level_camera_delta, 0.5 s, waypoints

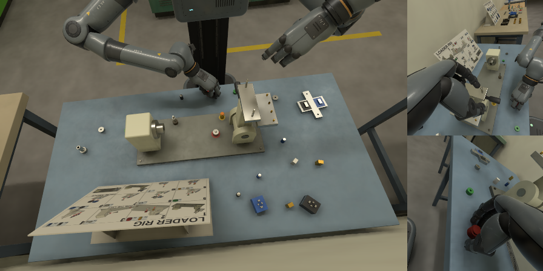R -17 735 526, 0 100 0, 91 0 -42, 35, tips 17 21 123, 26 72 125, 6 73 124, -13 40 67. L 166 408 410, -30 91 29, 70 0 71, 19, tips 17 -22 123, 26 -71 125, 6 -44 75, -13 -40 67. Base. Camera 752, -5 92 40, 100 5 0

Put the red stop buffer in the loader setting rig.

R500500500500500500486t500506500i500491500m500492500r500500500 L500500500499501499501t500500500i500500500m500500500r500500499 B499500500
